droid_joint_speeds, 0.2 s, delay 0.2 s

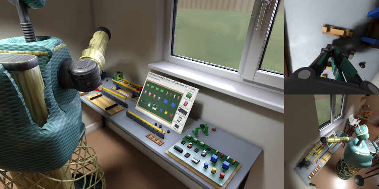R joints 103 -7 33 58 -39 -54 -5, 899 109 766, 0 0 -100, 72 -69 0, 12. Torso joints 623. Base. Camera -723 -617 1515, 87 14 -47, 15 -99 -1

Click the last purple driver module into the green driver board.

[0.41, 0.18, 0.04, 0.50, 0.01, 0.05, 0.40, 1.00, 0.001, 0.000, 0.000, 0.00]
